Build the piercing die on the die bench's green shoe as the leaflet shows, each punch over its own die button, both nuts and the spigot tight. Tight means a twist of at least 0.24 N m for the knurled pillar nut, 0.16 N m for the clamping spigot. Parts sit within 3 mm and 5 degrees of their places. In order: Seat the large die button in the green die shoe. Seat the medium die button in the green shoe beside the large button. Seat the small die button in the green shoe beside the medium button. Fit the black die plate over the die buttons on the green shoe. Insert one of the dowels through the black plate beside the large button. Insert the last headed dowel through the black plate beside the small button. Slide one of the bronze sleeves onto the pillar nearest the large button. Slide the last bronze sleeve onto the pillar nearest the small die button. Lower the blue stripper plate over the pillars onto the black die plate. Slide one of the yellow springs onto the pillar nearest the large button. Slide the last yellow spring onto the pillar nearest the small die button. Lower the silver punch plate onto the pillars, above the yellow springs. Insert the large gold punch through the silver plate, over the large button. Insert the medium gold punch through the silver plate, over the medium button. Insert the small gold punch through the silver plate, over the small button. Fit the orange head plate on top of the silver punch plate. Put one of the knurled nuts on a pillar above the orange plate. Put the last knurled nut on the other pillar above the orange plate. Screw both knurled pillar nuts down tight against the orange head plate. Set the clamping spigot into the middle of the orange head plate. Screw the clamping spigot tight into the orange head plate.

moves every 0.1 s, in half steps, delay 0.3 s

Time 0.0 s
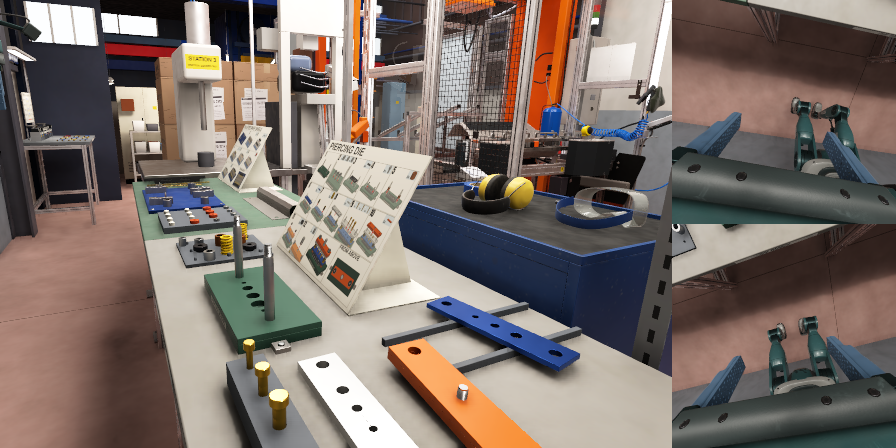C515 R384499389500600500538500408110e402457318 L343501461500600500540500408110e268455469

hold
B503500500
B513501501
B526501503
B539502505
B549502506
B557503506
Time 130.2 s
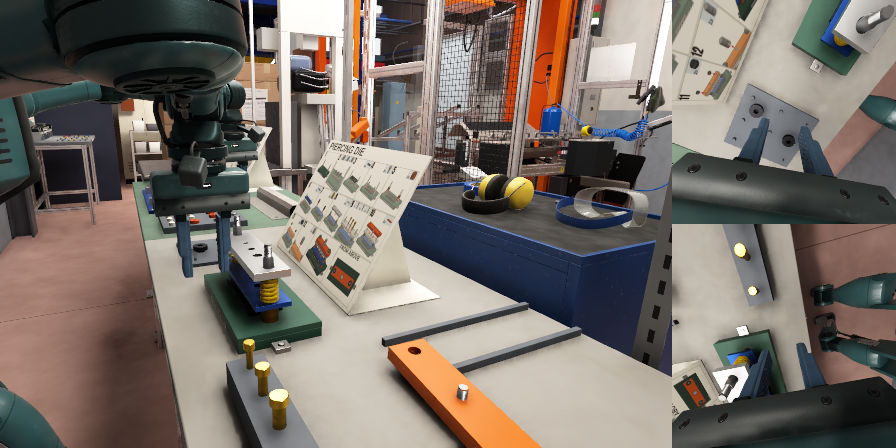C515 R463550379500600501410500457034e480485310 L447548484500600500426500433040e376485504

R572506415
R577504419
R576508422
R565522434
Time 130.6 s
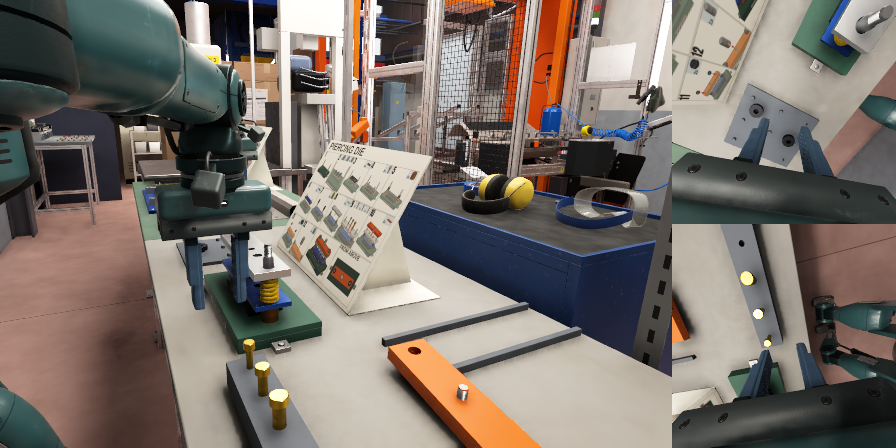C515 R473551359499600501410500457034e471490287 L447548484500600500426500433040e376485504

R548538449
R528544473
R511540491e498504497
R502522499e502494503
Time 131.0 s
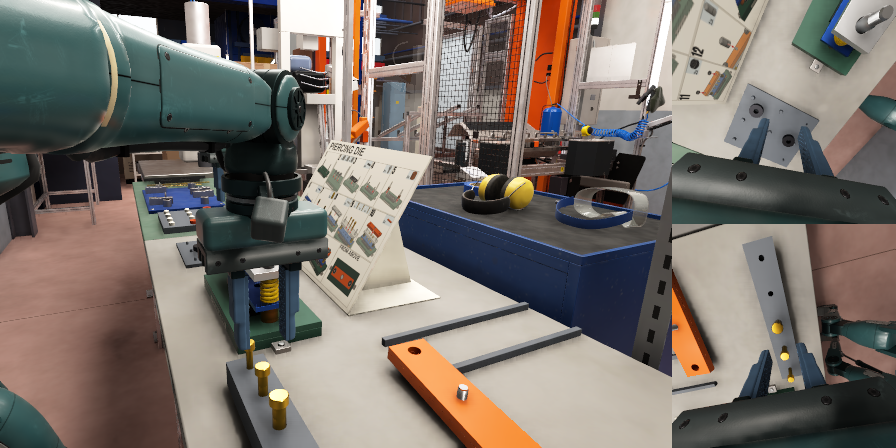C515 R488554345499600500410499457034e462494275 L447548484500600501426500433040e376485504

Re501494502
hold
hold
R500514500
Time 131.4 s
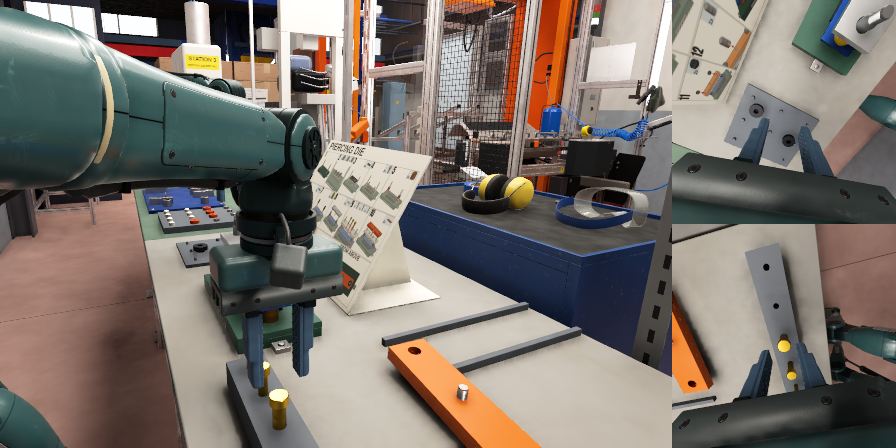C515 R490561342499600500410499457034e462495274 L447548484500600501426500433040e376485504

R500528500
R500534500499500498500
R500532500
R500520500
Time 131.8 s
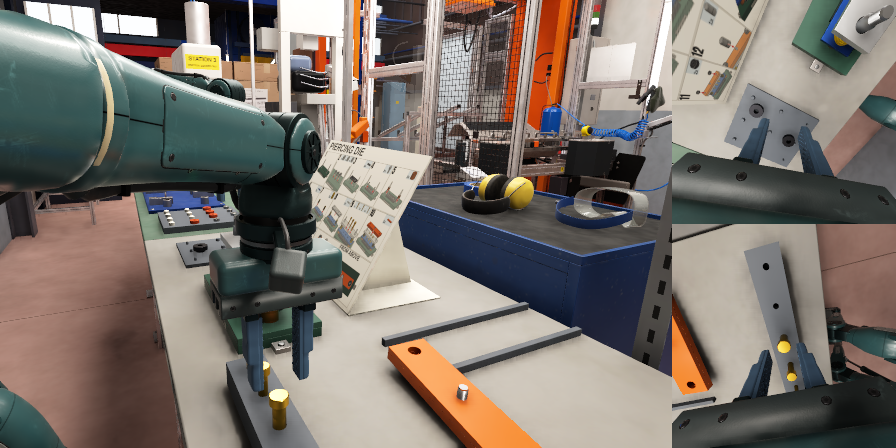C515 R490562342499600500410499457034e462495275 L447548484500600501426500433040e376485504

hold
hold
R500498500502500499474
hold
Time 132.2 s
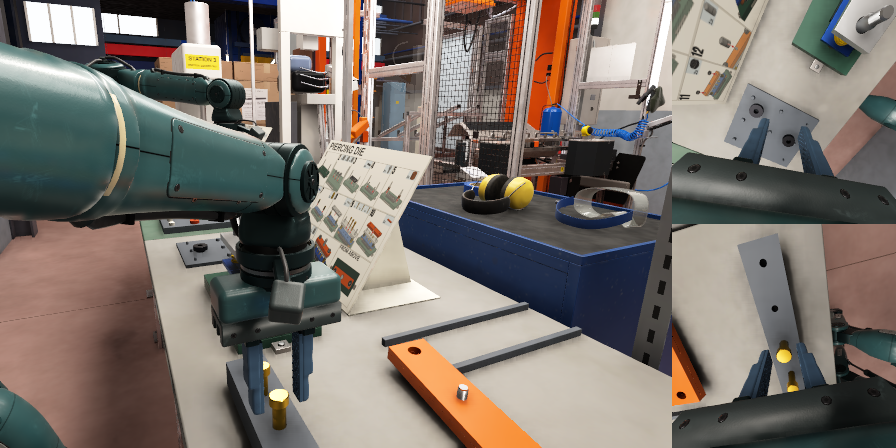C515 R490568342500600500410500457034e462497275 L447548484500600501426500433040e376485504

R500500500500500500500
hold
hold
hold
